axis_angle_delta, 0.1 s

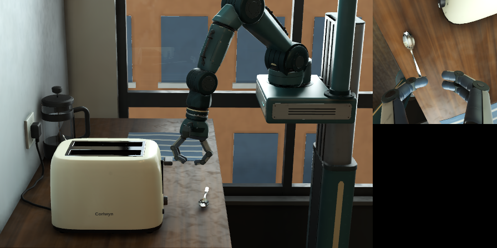R 379 340 85, 13 13 -98, 95 -28 9, 22, tips 0 -19 108, 10 17 109, -10 18 109. Camera 401 1898 724, -1 -95 -32, -100 1 1

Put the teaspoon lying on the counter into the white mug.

position: -3.3 1.2 -0.9; rotation: -0.60 0.53 0.60 10.0; gripper: 2.2; thumb: 0.0 0.0 0.0; index: 0.0 0.0 0.0; middle: 0.0 0.0 0.0
